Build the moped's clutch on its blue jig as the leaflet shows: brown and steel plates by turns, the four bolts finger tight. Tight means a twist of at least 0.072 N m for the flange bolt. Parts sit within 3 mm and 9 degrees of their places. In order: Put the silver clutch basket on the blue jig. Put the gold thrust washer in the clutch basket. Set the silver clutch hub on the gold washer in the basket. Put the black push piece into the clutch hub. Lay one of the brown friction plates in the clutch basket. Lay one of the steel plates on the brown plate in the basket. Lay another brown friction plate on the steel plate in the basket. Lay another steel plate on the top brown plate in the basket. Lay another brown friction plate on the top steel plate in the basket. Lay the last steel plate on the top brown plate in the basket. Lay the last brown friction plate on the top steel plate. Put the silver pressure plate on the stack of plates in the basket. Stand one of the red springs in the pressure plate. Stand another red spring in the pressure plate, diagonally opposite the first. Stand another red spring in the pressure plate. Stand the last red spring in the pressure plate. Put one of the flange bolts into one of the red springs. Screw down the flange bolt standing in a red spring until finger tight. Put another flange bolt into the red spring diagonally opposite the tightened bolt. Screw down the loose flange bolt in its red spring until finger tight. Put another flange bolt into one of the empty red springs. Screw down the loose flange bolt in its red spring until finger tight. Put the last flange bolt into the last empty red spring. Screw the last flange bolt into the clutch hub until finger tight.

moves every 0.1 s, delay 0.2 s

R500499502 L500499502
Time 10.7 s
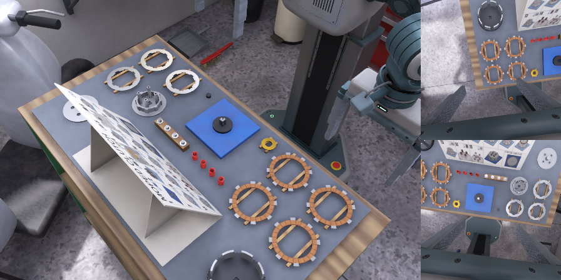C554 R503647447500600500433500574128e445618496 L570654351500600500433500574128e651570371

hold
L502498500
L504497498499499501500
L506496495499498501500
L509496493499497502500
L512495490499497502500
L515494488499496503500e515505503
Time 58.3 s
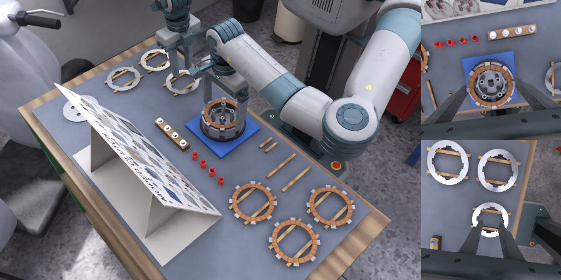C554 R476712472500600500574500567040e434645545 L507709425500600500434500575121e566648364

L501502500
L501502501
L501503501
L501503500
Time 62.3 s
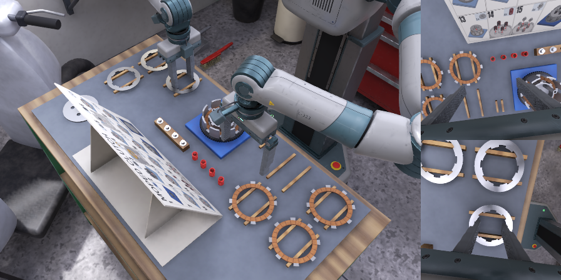C554 R475723472500600500575500566053e435651546 L522703379500600501434499575128e602641350

R509466488 L513524463
R518462475 L507522480
R528465460e501482440 L503515492
R536469447
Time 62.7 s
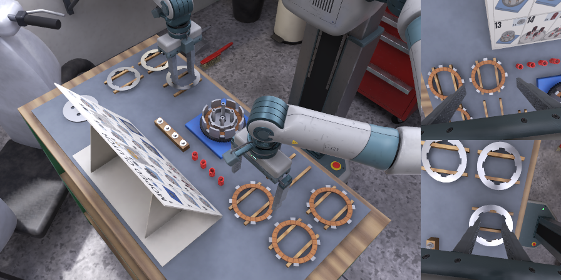C554 R477714468500600499575500566053e434647542 L527711364500600501434499575128e610644349

R542472441
R545472438
R546472437
R544474438
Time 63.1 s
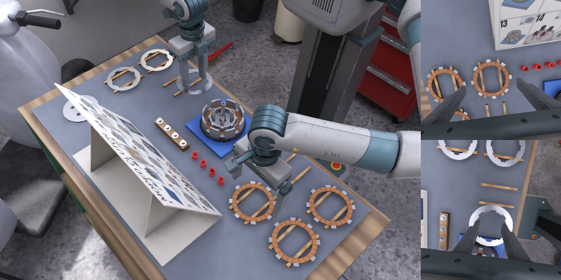C554 R490705450500600500575500566053e437642517 L527713363500600500434500575128e611645349

R542478440
R536488448 L500499501
R527504461
R516517476
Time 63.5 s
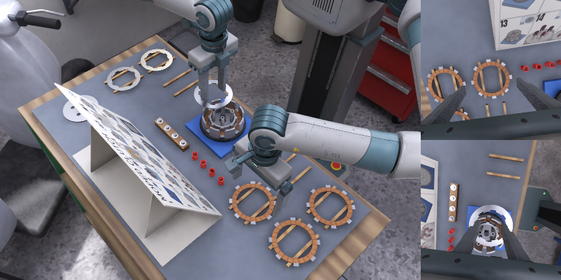C554 R503698431500600500575500566053e446638493 L527713363500600500434500575128e611645349

R508521490
R503517498
R501512501
R500510501
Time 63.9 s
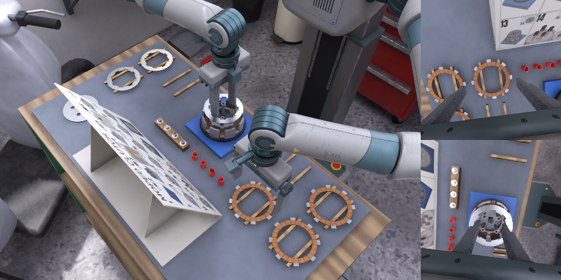C554 R507704424500600500575500566053e450642487 L527713363500600500434500575128e611645349

R500509501500500500500
R500508501
hold
hold
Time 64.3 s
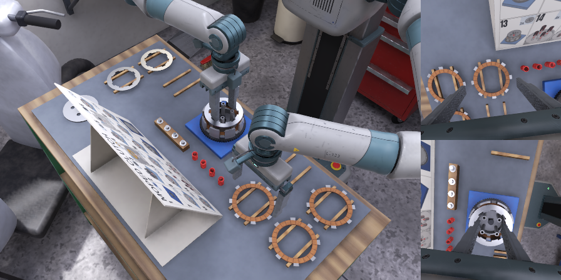C554 R507707424500600500575500566053e450644487 L527713363500600500434500575128e611645349

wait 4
R499499502 L499498502
L499498503
R499499503
hold
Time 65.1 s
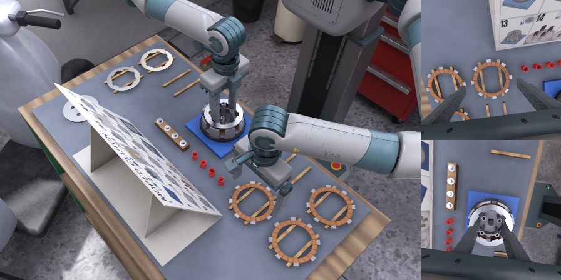C554 R507708424500600500575500566053e450644487 L527713363500600500434500575128e611645349

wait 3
R500499501
R500500501
R500501501
R500502501
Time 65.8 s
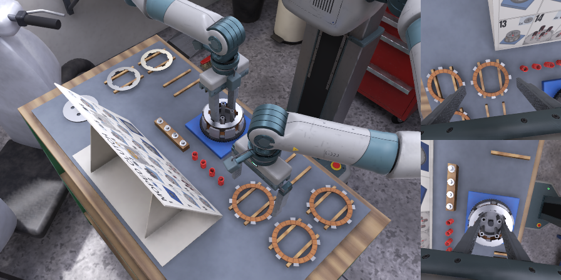C554 R507708425500600500575500566053e450645488 L526713363500600500434500575128e610645349

R500502501
hold
R500501501
R500501502
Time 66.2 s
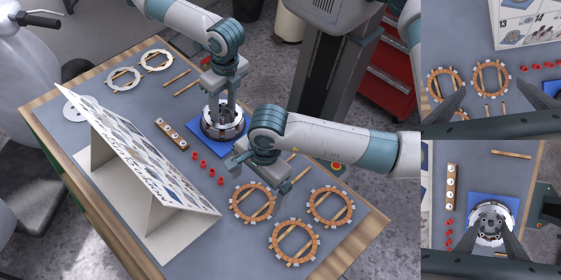C554 R507709425500600500575500566053e450645488 L526713363500600500434500575128e610645349

R500502502
R500502501
R500503501
R500503501
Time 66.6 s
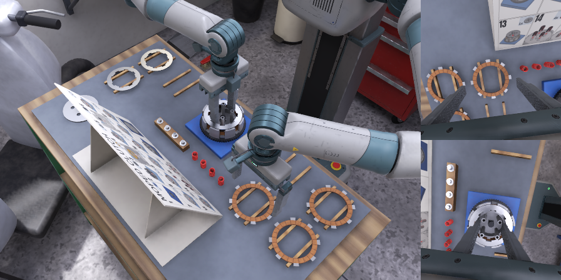C554 R507709425500600500575500566053e450646488 L526713363500600500434500575128e610645349

R500503502
R499503502
hold
R500501501
